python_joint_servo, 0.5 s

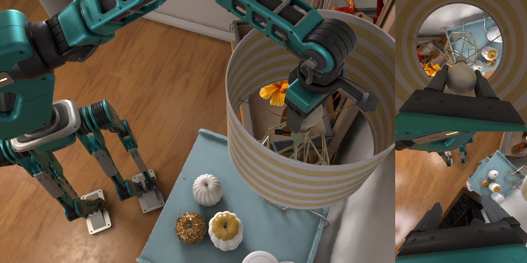R joints 156 1 -102 70 -24 105 -110, 280 47 1356, 0 0 -100, 0 100 0, 94. L joints -25 128 1 56 -46 88 -5, 406 606 1149, 0 0 -100, 35 -94 0, 59. Torso joints 227. Camera 684 348 1809, -44 7 -89, 35 93 -10
right.servo_j([2.729, 0.023, -1.788, 1.216, -0.422, 1.828, -1.923])
right.gripper.move(0.094)
left.servo_j([-0.444, 2.226, 0.022, 0.977, -0.811, 1.539, -0.086])
left.gripper.move(0.059)
torso.move(0.227)

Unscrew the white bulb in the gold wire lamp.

left.servo_j([-0.448, 2.317, -0.146, 0.977, -0.634, 1.478, 0.926])
left.gripper.move(0.055)
